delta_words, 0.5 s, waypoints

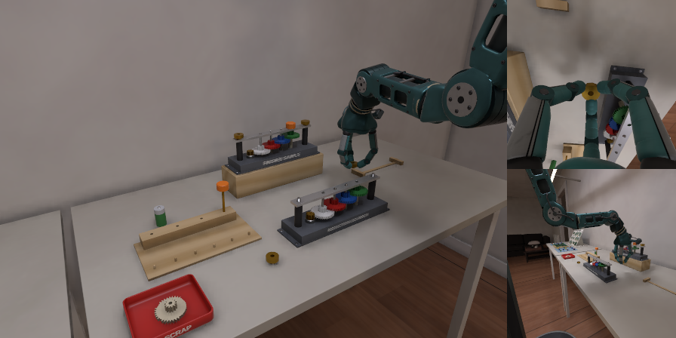R 264 360 851, 0 100 1, 11 1 -99, 20, tips 0 -19 152, 16 9 151, -16 9 151. Base. Camera 1257, -1 40 92, 100 3 0

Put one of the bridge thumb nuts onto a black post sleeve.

R right 19 up 34 near 52 tipaway 0 open 1t500531480i465478471m533479472 B500500500
